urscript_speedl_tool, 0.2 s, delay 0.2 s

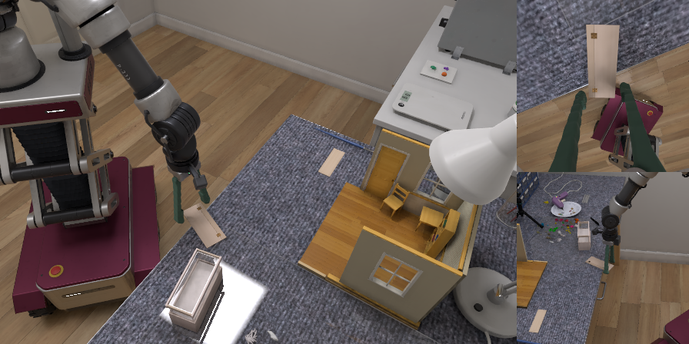R -136 732 546, 3 100 -2, -67 0 -74, 68. Camera 746, 3 74 68, 100 -4 0

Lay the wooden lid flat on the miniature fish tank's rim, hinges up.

speedl(in_tool([-0.017, 0.045, -0.001, 0.00, 0.00, 0.00]), a=5)
rq_move(75)
